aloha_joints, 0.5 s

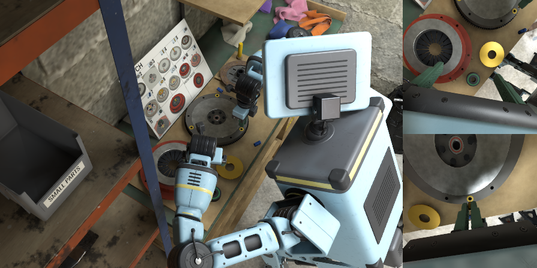R joints 136 28 -89 116 -77 92 -92, 419 -77 94, 0 0 -100, 0 -100 0, 7. L joints 152 59 -93 126 112 -79 5, 422 190 172, 15 -30 -94, -89 -45 0, 110. Torso joints 306. Base. Camera 89 724 1237, 31 -48 -82, -84 -55 0
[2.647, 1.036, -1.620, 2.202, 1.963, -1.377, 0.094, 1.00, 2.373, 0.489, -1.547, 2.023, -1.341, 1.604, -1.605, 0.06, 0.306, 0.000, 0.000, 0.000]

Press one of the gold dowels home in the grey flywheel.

[2.641, 1.038, -1.624, 2.205, 1.958, -1.372, 0.093, 1.00, 2.346, 0.490, -1.550, 2.030, -1.368, 1.597, -1.601, 0.00, 0.308, 0.000, 0.000, 0.000]
